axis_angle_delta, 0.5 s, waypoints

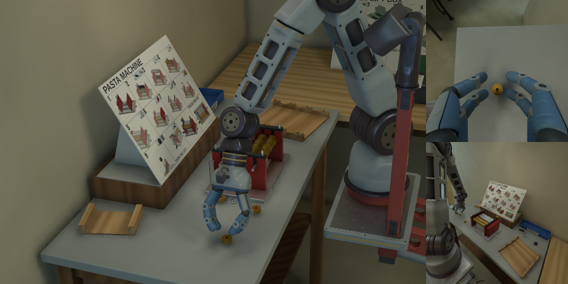R 618 376 53, 1 47 -88, 100 -2 1, 31, tips 18 -24 147, 18 24 146, -18 24 147, -18 -24 147. Base. Camera 145 1614 976, 33 -82 -46, -94 -35 -5

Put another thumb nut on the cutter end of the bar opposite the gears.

position: -0.1 0.4 -3.2; rotation: 0.04 -0.07 1.00 0.5; gripper: 3.2; thumb: 0.0 -0.1 0.0; index: 0.0 0.0 0.0; middle: 0.0 0.1 0.0; ring: 0.0 0.0 0.0
base: 0.1 0.0 0.0
